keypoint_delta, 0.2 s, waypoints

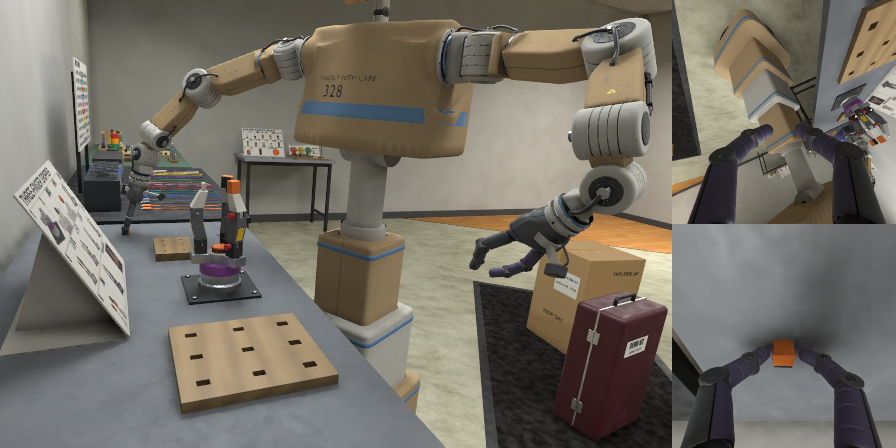R -628 400 1354, -24 97 -9, 35 0 -94, 33, tips 0 -25 146, 0 25 146. L 276 234 718, -41 72 56, -91 -34 -24, 25, tips 0 21 146, 0 -20 147. Base. Camera 422, 2 24 97, 100 -8 0

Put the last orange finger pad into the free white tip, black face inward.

R500499500505501484494501514t500508500i500493500 L500500500i500500500 B500500500
